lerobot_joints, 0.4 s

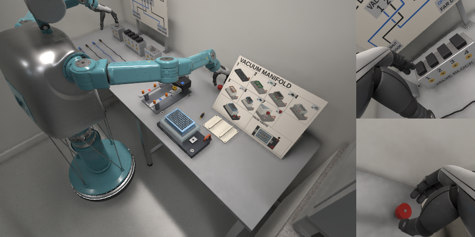R joints 96 43 -107 48 70 -49 57, 683 -485 856, 0 0 -100, 80 -60 0, 43, tips 15 18 124, 21 75 125, 4 76 125. L joints 88 62 -64 117 63 -84 52, 530 280 1013, 0 0 -100, -100 0 0, 96, tips 15 12 123, 21 -106 124, 4 -106 125. Torso joints 252. Base. Camera -162 -914 1636, 48 43 -77, 66 -75 -1
{"right_j1.pos": 96.0, "right_j2.pos": 42.6, "right_j3.pos": -106.9, "right_j4.pos": 47.6, "right_j5.pos": 69.9, "right_j6.pos": -48.7, "right_j7.pos": 56.8, "right_grip.pos": 45, "right_thumb_x.pos": 15.0, "right_thumb_y.pos": 17.9, "right_thumb_z.pos": 124.2, "right_index_x.pos": 20.9, "right_index_y.pos": 75.2, "right_index_z.pos": 125.0, "right_middle_x.pos": 3.9, "right_middle_y.pos": 76.1, "right_middle_z.pos": 124.8, "left_j1.pos": 88.3, "left_j2.pos": 62.0, "left_j3.pos": -64.0, "left_j4.pos": 117.1, "left_j5.pos": 62.8, "left_j6.pos": -83.5, "left_j7.pos": 51.5, "left_grip.pos": 100, "left_thumb_x.pos": 15.2, "left_thumb_y.pos": 12.0, "left_thumb_z.pos": 123.1, "left_index_x.pos": 21.2, "left_index_y.pos": -105.7, "left_index_z.pos": 124.2, "left_middle_x.pos": 4.1, "left_middle_y.pos": -106.2, "left_middle_z.pos": 125.3, "t1.pos": 251.8, "forward.pos": 0.0, "left.pos": 0.0, "turn_left.pos": 0.0}

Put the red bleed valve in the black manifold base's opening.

{"right_j1.pos": 92.9, "right_j2.pos": 41.1, "right_j3.pos": -106.3, "right_j4.pos": 44.6, "right_j5.pos": 69.6, "right_j6.pos": -46.2, "right_j7.pos": 56.7, "right_grip.pos": 23, "right_thumb_x.pos": 15.0, "right_thumb_y.pos": 30.2, "right_thumb_z.pos": 124.2, "right_index_x.pos": 20.9, "right_index_y.pos": 63.9, "right_index_z.pos": 125.0, "right_middle_x.pos": 3.9, "right_middle_y.pos": 64.8, "right_middle_z.pos": 124.8, "left_j1.pos": 88.3, "left_j2.pos": 62.0, "left_j3.pos": -64.0, "left_j4.pos": 117.1, "left_j5.pos": 62.8, "left_j6.pos": -83.5, "left_j7.pos": 51.6, "left_grip.pos": 100, "left_thumb_x.pos": 15.2, "left_thumb_y.pos": 12.0, "left_thumb_z.pos": 123.1, "left_index_x.pos": 21.2, "left_index_y.pos": -105.7, "left_index_z.pos": 124.2, "left_middle_x.pos": 4.1, "left_middle_y.pos": -106.2, "left_middle_z.pos": 125.3, "t1.pos": 251.8, "forward.pos": 0.1, "left.pos": 0.0, "turn_left.pos": 0.0}
